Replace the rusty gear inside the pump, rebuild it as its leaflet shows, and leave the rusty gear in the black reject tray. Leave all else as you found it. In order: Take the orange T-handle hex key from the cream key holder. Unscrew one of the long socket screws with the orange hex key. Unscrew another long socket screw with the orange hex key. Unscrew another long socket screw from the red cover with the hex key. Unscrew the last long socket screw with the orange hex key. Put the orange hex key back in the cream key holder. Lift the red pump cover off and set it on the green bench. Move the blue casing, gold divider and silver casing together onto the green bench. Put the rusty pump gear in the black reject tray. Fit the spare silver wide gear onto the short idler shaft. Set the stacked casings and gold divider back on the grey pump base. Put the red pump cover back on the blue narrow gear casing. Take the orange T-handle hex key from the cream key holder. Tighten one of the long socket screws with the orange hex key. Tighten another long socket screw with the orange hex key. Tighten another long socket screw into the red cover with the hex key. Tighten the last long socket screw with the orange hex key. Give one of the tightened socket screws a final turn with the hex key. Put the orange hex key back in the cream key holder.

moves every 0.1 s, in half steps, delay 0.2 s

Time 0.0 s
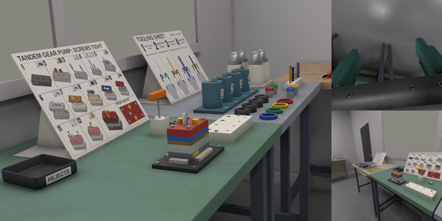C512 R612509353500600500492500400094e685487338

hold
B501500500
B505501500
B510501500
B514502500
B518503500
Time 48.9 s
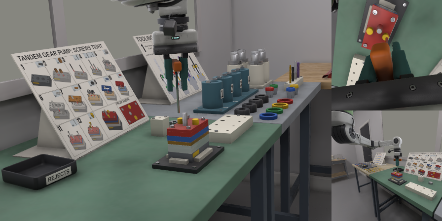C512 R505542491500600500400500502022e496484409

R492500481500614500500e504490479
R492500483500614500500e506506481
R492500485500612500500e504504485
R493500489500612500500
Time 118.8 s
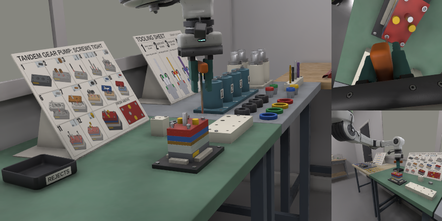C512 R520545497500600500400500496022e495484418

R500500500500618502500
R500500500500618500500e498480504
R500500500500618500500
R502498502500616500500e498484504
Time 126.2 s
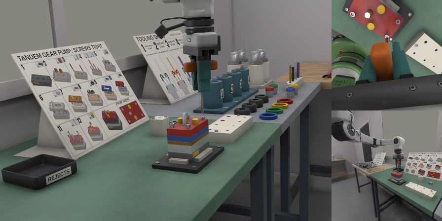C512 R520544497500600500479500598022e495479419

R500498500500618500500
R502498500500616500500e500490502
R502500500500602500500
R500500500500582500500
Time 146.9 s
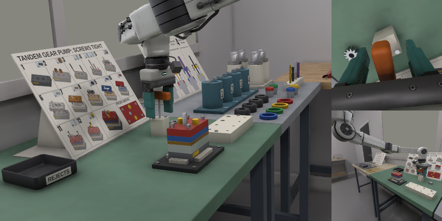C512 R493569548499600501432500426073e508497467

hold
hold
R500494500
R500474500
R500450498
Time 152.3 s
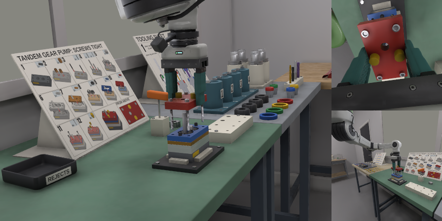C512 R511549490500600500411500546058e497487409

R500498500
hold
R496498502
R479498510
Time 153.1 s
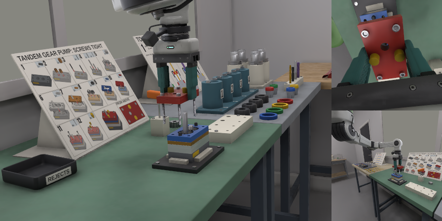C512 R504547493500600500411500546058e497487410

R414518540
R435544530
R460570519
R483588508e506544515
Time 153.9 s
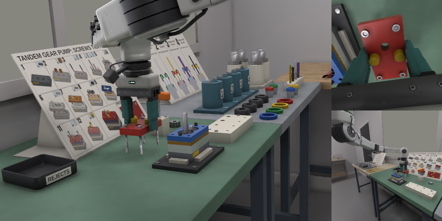C512 R483569503500600500411500546058e497496423

R500548498e509526505
R500538500e507520505
R502526502e505512506
R502512500
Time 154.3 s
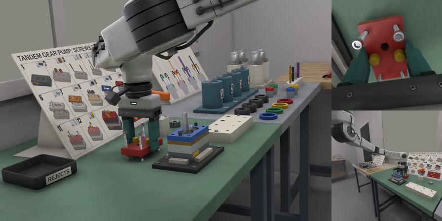C512 R482581503500600500411500546058e500503425

hold
hold
hold
hold
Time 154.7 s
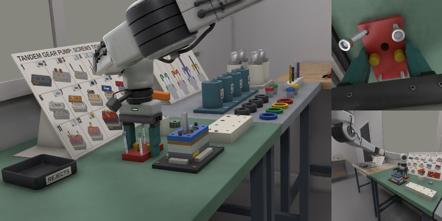C512 R483583503500600500411500546058e500504425

R500500500500500500517
hold
hold
hold
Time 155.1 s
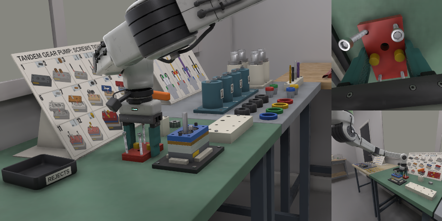C512 R483583503500600500411500546058e500504425

hold
hold
hold
hold
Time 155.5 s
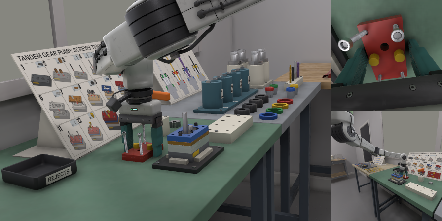C512 R483583503500600500411500546075e500504425

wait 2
R500492500
R500470500
R500444500
R502418500
R506400497e484448486
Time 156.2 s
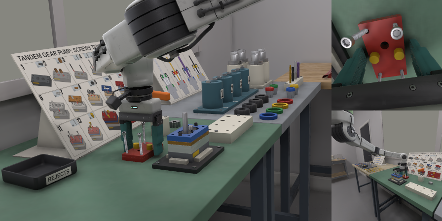C512 R483580503500600500411500546075e499503425

R519398490e486444479
R538410482e491456473
R565438470e497476460
R584466460e501488458
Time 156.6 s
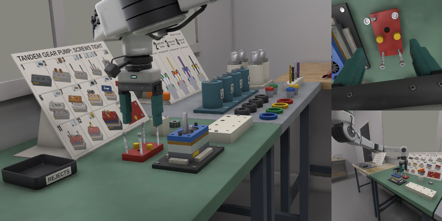C512 R484561502499600500411499546075e497493421

R594486457e505500457
R588496460e506504465
R567502470
R542502481
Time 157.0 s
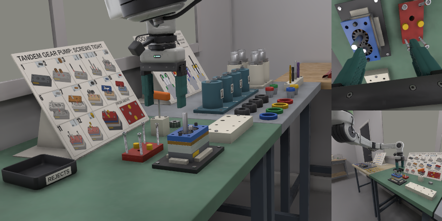C512 R501552495499600500411499546075e497489412

R521502492
hold
hold
hold
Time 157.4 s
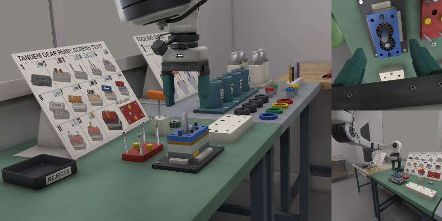C512 R511552490500600500411499546075e497490409

R500522500
R500548500
R500570500
R500580500
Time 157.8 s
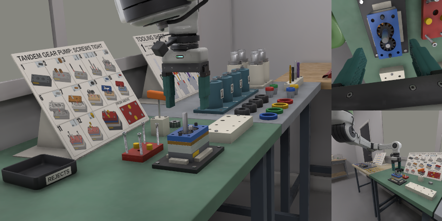C512 R511554490500600500411500546075e498491409

R500568498
R500548500
R500524500
hold
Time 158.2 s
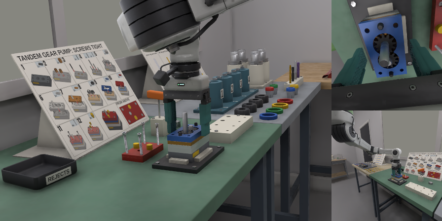C512 R511569490500600500411500546075e500500409

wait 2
R500498500500500500460
R500498500500500500460
R500500500500500500460
hold
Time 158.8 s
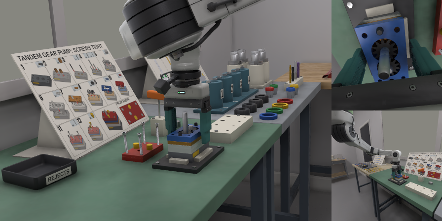C512 R511572490500600500411500546075e501502409

R500500500500500500460
R500498500500500500460
R500500500500500500490
R500500500500500500490
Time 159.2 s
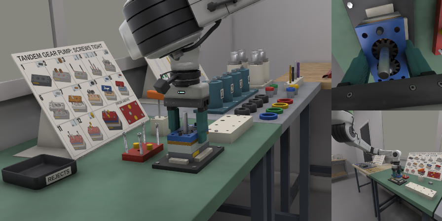C512 R511572490500600500411500546058e501502409

R500498500500500500490
R500486500
R500468500
R500446502
R500428502
R500418500
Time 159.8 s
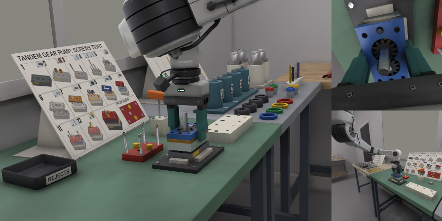C512 R511570490500600500411500546058e500501409

R502420500e488456499
R500432500e490462501
R500448500e494474501
R500470500e496482500
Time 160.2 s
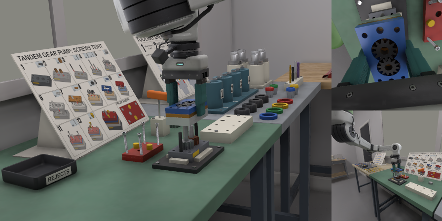C512 R511555490500600500411500546058e498493408

hold
hold
hold
R482496484
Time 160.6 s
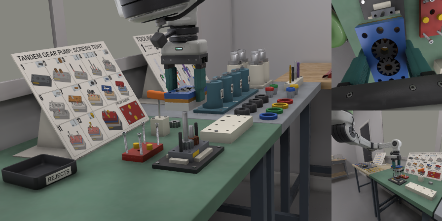C512 R511548490500600500411500546058e497489409

R460496466
R438494447
R424494434
R413494427e520486431
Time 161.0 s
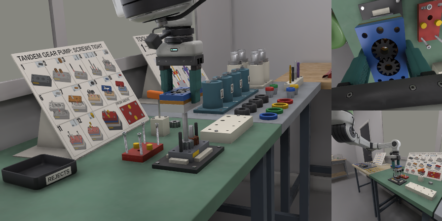C512 R505548485500600500411500546058e499489401

R415498429e520484441
R427514438e519498454
R442534450e516514468
R464564470e513532488
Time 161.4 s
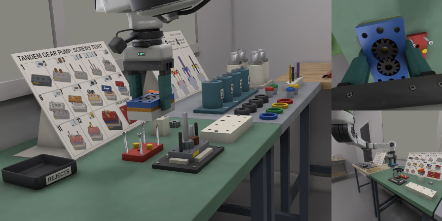C512 R489549472500600500411500546058e502487391

R486586487e512544499
R500584498e509544507
R502568500e507534507
R502556502e507530507
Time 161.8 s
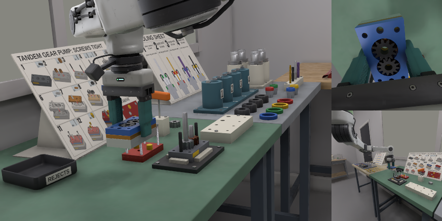C512 R480562465500600500411500546058e506494387

R502548502e507528507
R502536500e505520506
R500522500e502512504
R500510500e500506504
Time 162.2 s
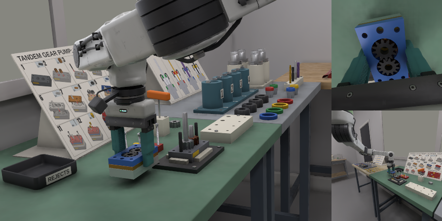C512 R481577465500600500411500546058e507501388

Re500502502
hold
hold
R502502500500500500517
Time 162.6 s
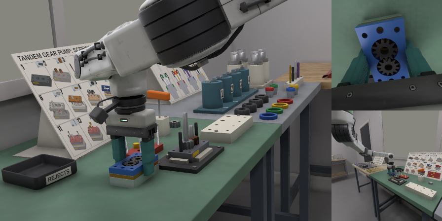C512 R480580465500600500411500546058e508503389

hold
hold
hold
hold
R500498500
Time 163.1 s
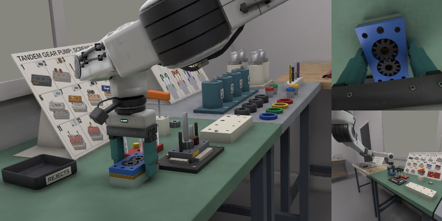C512 R481580465500600500411500546075e508504389

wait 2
R500496500
R500478500
R500456500
R500430500e489458491
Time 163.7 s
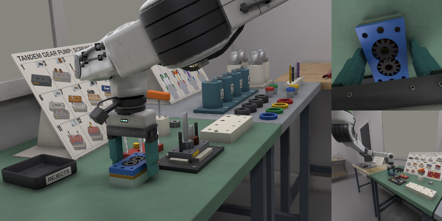C512 R481580465500600500411500546075e508503389

R504412504
R513406511
R529414523
R549438541
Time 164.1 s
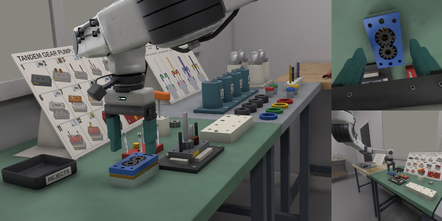C512 R481566465500600500411500546075e506496387

R567462555e480484538
R574482564e479496549
R576494564e480504559
R575502562e483510560
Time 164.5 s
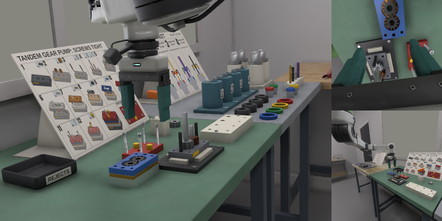C512 R490553473500600500411500546075e503490391

R569500557
R553500544
R536500530
R518500514
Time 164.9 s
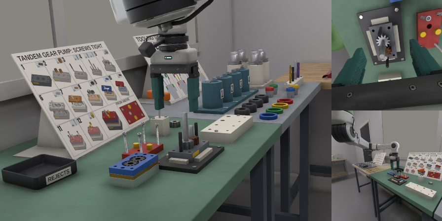C512 R506552486500600500411500546075e499491404

hold
hold
R508506513500500500477
R513516527
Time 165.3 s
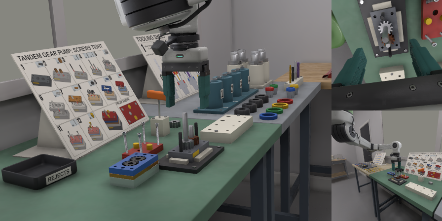C512 R511552490500600500411500546075e498492409

R513540523
R505560509
R502574502
R500574500
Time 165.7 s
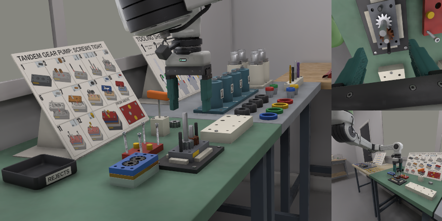C512 R513556494500600499411500546067e498495413

R500560500
R500540500
R500520500
hold
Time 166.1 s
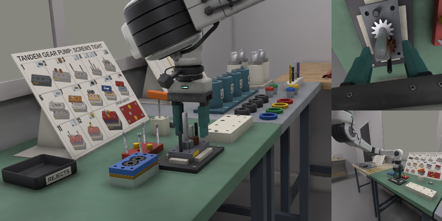C512 R513571494500600500411500546052e501504413

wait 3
R500500500500500500460
R500500500500500500460
R500500500500500500460
hold
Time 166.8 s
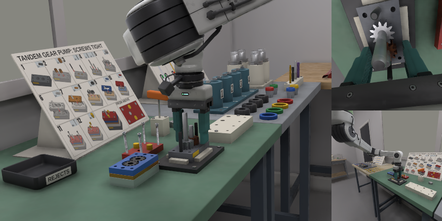C512 R513574494500600500411500546052e501505413

R502498500500500500460
R502498500500500500460
hold
hold
